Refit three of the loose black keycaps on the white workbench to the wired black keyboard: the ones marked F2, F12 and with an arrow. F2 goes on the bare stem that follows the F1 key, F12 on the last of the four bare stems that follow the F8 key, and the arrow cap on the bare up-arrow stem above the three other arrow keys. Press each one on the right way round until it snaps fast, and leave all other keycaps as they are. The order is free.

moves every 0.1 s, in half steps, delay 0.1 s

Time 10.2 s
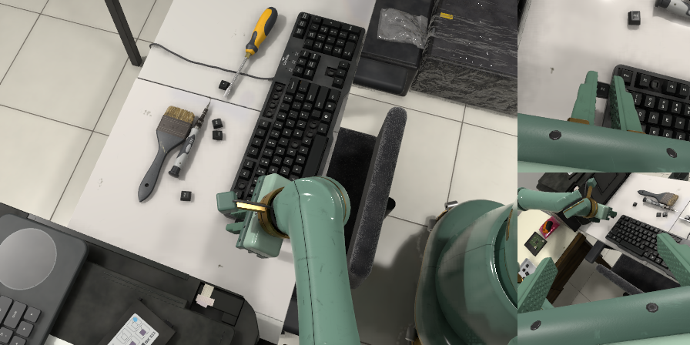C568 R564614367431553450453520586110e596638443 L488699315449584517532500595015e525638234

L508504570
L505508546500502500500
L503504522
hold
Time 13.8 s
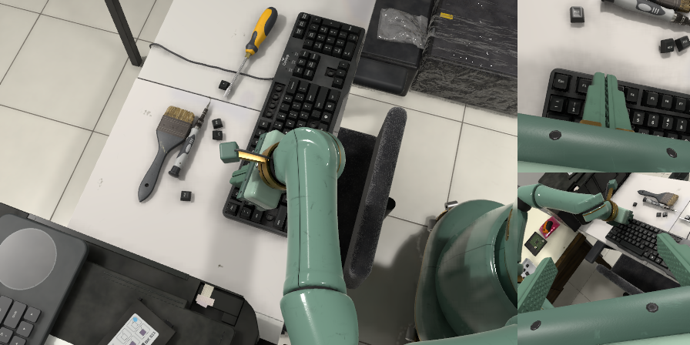C568 R564614367431553450453520586110e595638443 L488702332450584519535499594001e520639249

L502512500
L502512500
L500508500
L502508498
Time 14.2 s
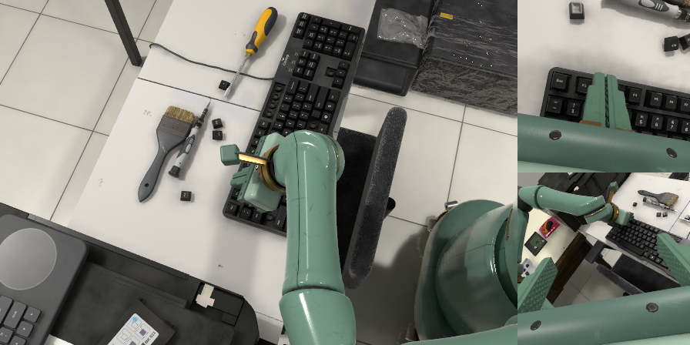C568 R565614367431553450453520586110e595638443 L488705332450584519535499594001e520641250

L502506498
L502496498
L502484500
L502474500
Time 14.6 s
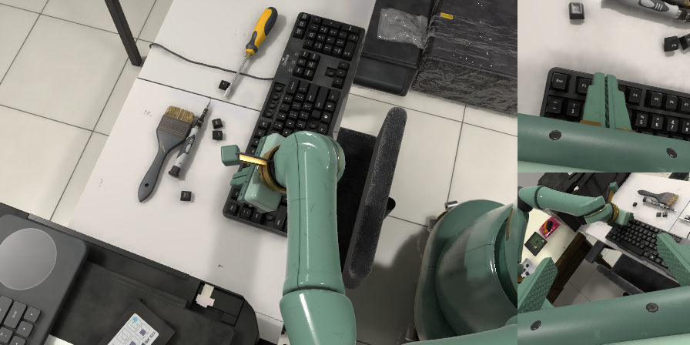C568 R564614367431553450453520586110e595638443 L488705332450584519535499594001e520641249

L502472500500500500533
L500480500
L500484500
hold
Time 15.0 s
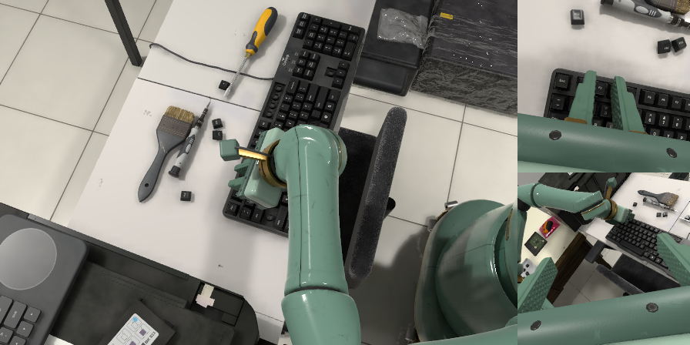C568 R565614367431553450453520586110e595638443 L488700332450584519535499594033e520638249

L502494500
hold
hold
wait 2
L486496493500500502500
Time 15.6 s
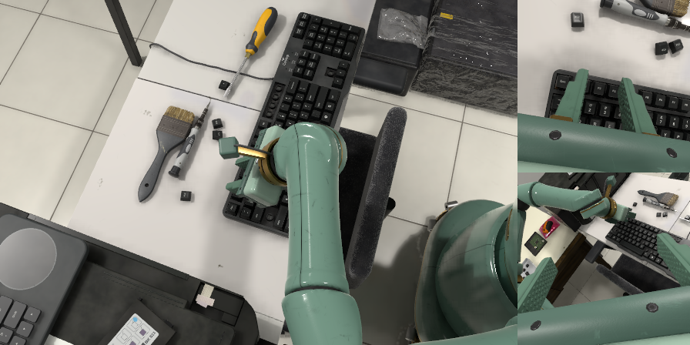C568 R564614367431553450453520586110e595638443 L488699332450584519535499594034e521637249

L466494485501502504500
L444494477501502506500
L431494472502504508500e503508477
L439496474504504507500
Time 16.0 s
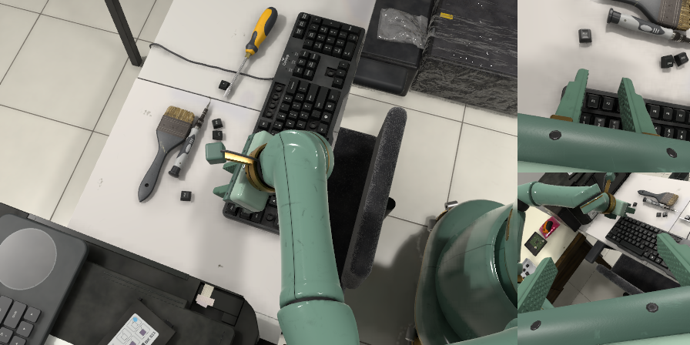C568 R565614367431553450453520586110e595638443 L481698329448583520536500593034e521639246

L457500480503502505500
L480502490
hold
hold
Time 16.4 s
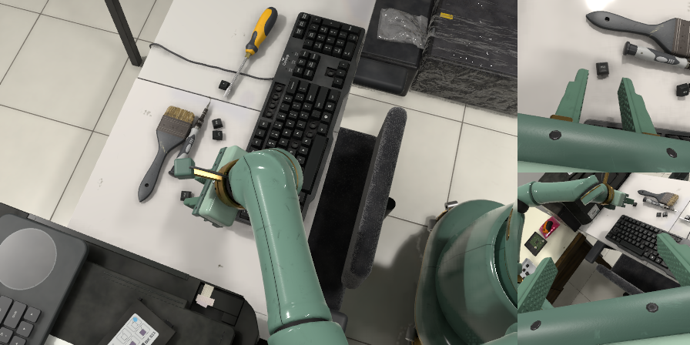C568 R564614367432553450453520586110e596638443 L471698325446581522538500593034e521641243

hold
L494502501500494500497
L489506504500486500500
L481514508500474500497
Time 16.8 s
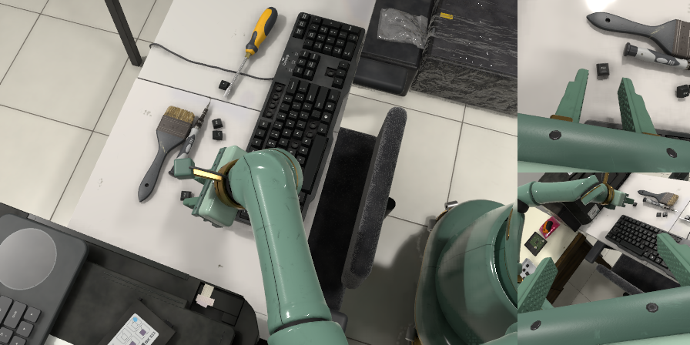C568 R565614367431553450453520586110e596638443 L471698325445581521536500593031e521641243

L475518509500466500500
L475522509500468500497
L479524508498474500500
L486526503498484502500
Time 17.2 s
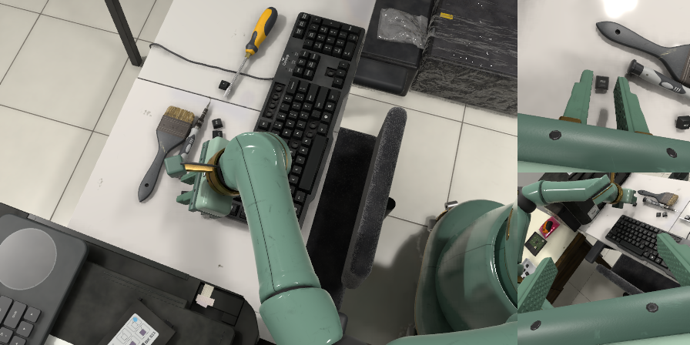C568 R564614367431553450453520586110e596638443 L466702327442581509516500599025e519642253

L494526501500492502500
L498520498
L500512500500500500500
L502504500
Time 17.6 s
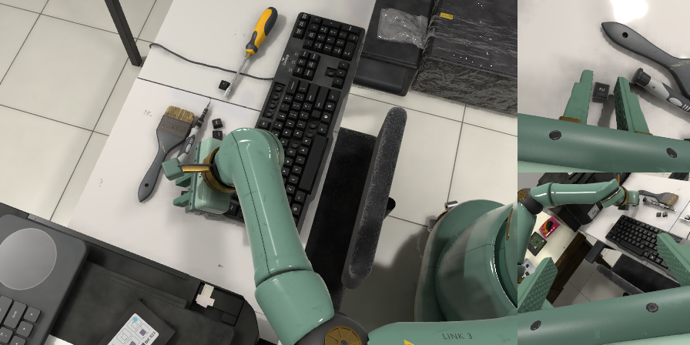C568 R564614367431553450453520586110e596638443 L464708328441581504507500600025e518645257

hold
hold
L500498500500500500497
hold
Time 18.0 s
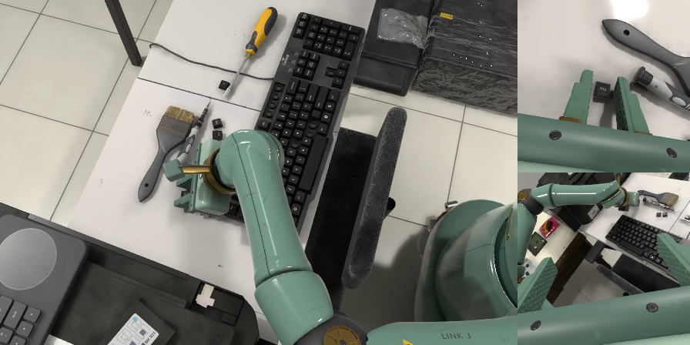C568 R564614367431553450453520586110e596638443 L464709328441581504508500600025e518645257

L502498500500500500497
hold
L502498500500500500497
hold
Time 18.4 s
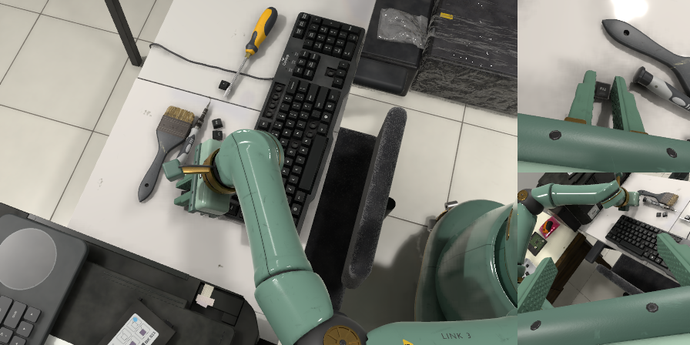C568 R564614367431553450453520586110e596638443 L464708328441581504508500600018e518645257

L500498500500500500497
hold
hold
L502490500
L502480500
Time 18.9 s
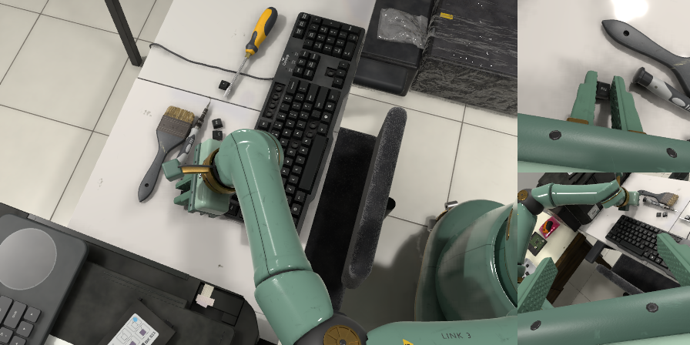C568 R564614367432553450453520586110e596638443 L464708328441581504508500600016e518645257

L502468500
L502462500
L502472500
hold
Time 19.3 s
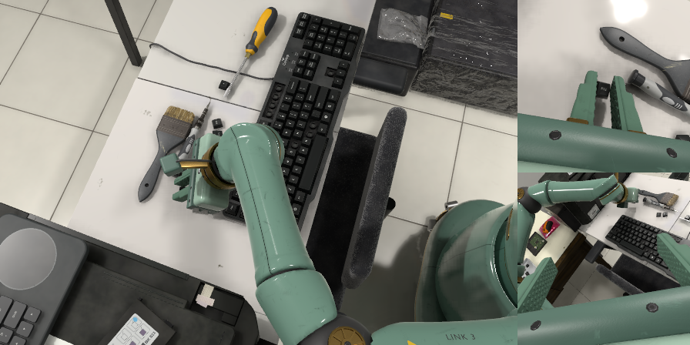C568 R564614367431553450453520586110e596638443 L464703328441581504508500600016e519642257

hold
hold
L511496512500502500500
L525492530500504500500
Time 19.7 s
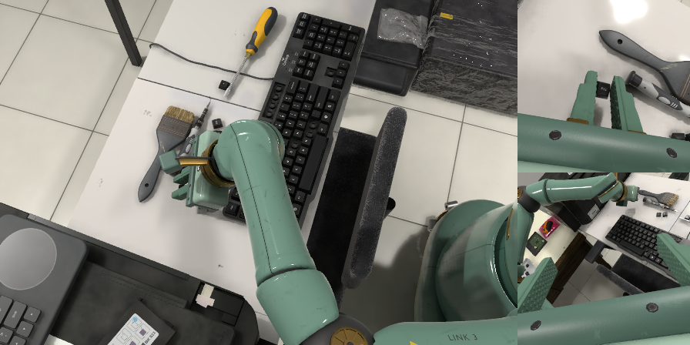C568 R564614367432553450453520586110e596638443 L464701328441581504508500600016e519642257

L543488550500506500500
L557484568500508500500
L568484580500510500500e506480560
L571486585500512500500e510480565
